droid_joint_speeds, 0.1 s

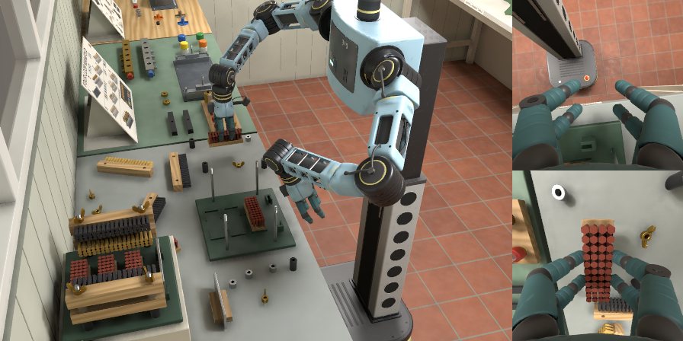R joints 54 63 -81 108 -113 73 138, 412 -273 85, 0 0 -100, 0 100 0, 28, tips 19 -22 130, 19 23 130, -19 23 130, -19 -22 130. L joints 41 56 -74 119 -104 96 143, 254 208 95, -45 5 -89, 14 99 -1, 42, tips 19 29 130, 19 -29 131, -19 -29 131, -19 29 131. Torso joints 860. Base. Camera 698 1339 1115, -19 -78 -59, -97 25 -1

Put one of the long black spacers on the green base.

[0.00, 0.00, 0.00, 0.00, 0.00, 0.00, 0.00, 0.88, 0.000, 0.000, 0.000, 0.000, 0.000, 0.000, 0.000, 0.000, 0.000, 0.000, 0.000, 0.000, -0.47, 0.83, 0.23, -0.19, 0.90, -0.73, 0.09, 0.62, 0.000, 0.000, 0.000, 0.000, 0.000, 0.000, 0.000, 0.000, 0.000, 0.000, 0.000, 0.000, 0.000, 0.000, 0.000, 0.00]
